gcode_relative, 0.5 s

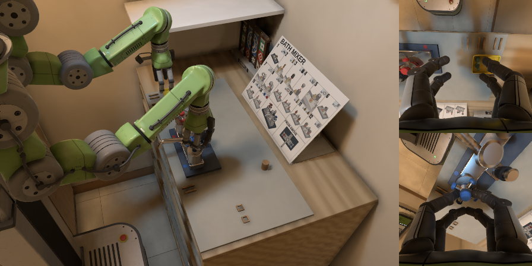R 497 -37 139, 0 0 -100, 81 59 0, 18, tips 18 -17 146, 18 18 146, -18 5 142, -18 -5 142. L 461 278 165, 0 0 -100, 0 100 0, 59, tips 18 38 147, 18 -37 146, -18 -37 147, -18 38 146. Base. Camera 280 -682 896, 22 66 -72, 95 -32 0

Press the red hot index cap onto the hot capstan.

T1 G91 G1 X-0.2 Y-0.6 Z-1.8 A0.0 B0.0 C0.0 S30.3
T1 M100 (thumb) -0.2 -18.3 3.5
T1 M100 (index) 0.0 22.4 4.9
T1 M100 (middle) 0.0 20.6 6.3
T1 M100 (ring) 0.0 -20.6 6.2
T2 G91 G1 X0.1 Y0.0 Z0.0 A0.0 B0.0 C0.0 S60.1
